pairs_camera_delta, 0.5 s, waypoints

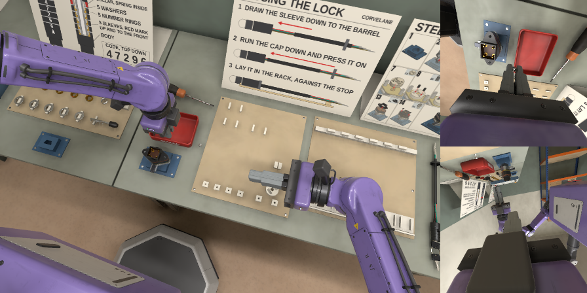R 77 66 619, -94 -17 30, -27 90 -35, 0. L -141 -42 736, 0 37 93, 27 -90 35, 8. Base. Camera 787, 0 -36 -93

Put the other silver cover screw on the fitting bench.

R: position x=+0 y=+0 z=+0 | L: position x=+7 y=-99 z=+87 rotation rx=+0.4 ry=+0.0 rz=+0.0 grip=-8 | base forward=+0 left=+0 turn_left=+0.0
